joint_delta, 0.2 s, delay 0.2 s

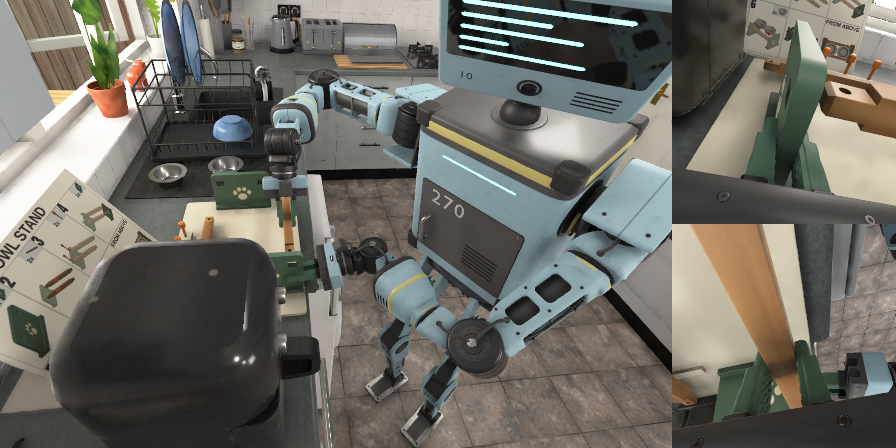R joints 105 88 -101 126 -83 61 155, 361 -336 99, 21 38 -90, -87 49 0, 22. L joints 65 -5 -97 92 -24 -70 -93, 432 -211 54, 85 -48 -21, -49 -87 0, 14. Torso joints 502. Base. Camera 724 281 708, -50 -57 -65, -78 62 5

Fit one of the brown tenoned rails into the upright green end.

R499504501509499501504478 L500500500500499499500487 B500500500
